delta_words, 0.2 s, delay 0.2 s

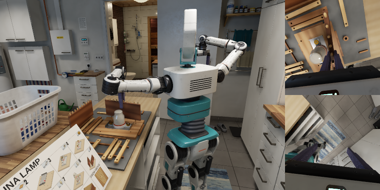R 511 327 1601, 0 100 0, 91 0 42, 128. L -162 498 1206, 0 100 0, 41 0 91, 14. Base. Camera 647, -1 33 94, 100 3 0

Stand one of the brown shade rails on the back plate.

R right 0 L down 8 tipaway 0 close 14 B500500500
